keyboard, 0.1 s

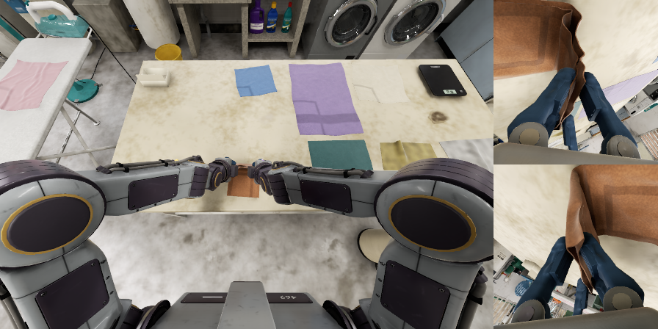R 33 548 202, -21 84 51, -5 51 -86, 2. L -53 548 207, 27 84 48, 5 -51 86, 2. Base. Head 0 69. Camera 1480, 0 93 36, 100 0 0

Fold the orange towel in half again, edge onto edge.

R> f6 s7 i2 x2 L> f7 s7 i2 x2
